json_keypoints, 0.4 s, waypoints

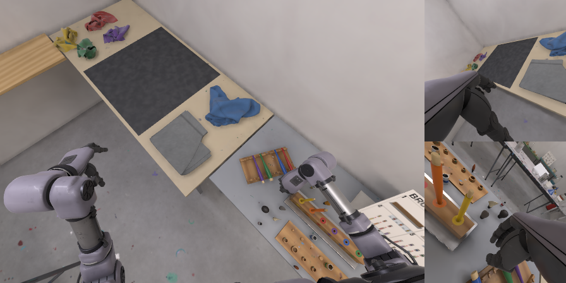R 254 -384 868, 21 -13 -97, -56 80 -23, 22, tips 15 28 124, 22 65 126, 5 65 125, -11 40 66, -27 37 59. L 440 311 1122, 0 0 -100, -100 0 0, 96, tips 15 12 123, 26 -105 124, 5 -106 125, -16 -106 122, -40 -102 103. Base. Head -14 68. Camera 216 -14 1685, 37 -9 -93, -23 -97 0
{"right": {"points": [228.8, -368.4, 984.7, 265.5, -401.2, 873.3, 242.2, -367.6, 863.6], "thumb": [14.9, 28.3, 124.2], "index": [22.1, 65.4, 125.6], "middle": [5.0, 65.3, 125.0], "ring": [-11.3, 39.8, 65.9], "little": [-27.0, 37.2, 59.4]}, "left": {"points": [439.9, 310.8, 1241.6, 381.9, 310.9, 1121.6, 497.9, 310.9, 1121.7], "thumb": [15.0, 12.0, 123.1], "index": [25.9, -105.4, 124.4], "middle": [5.0, -106.2, 125.3], "ring": [-16.1, -106.3, 121.7], "little": [-39.7, -102.0, 103.2]}, "base": [0.0, 0.0, 0.000], "head": [-0.236, 1.182]}

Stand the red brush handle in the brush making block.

{"right": {"points": [300.1, -429.8, 977.7, 313.5, -438.0, 856.9, 301.9, -397.9, 860.1], "thumb": [15.5, 28.5, 124.1], "index": [21.7, 66.1, 125.6], "middle": [5.0, 65.1, 125.0], "ring": [-11.2, 39.7, 65.8], "little": [-27.2, 37.2, 59.5]}, "left": {"points": [439.9, 311.1, 1241.7, 381.9, 311.1, 1121.6, 497.9, 311.1, 1121.7]}}
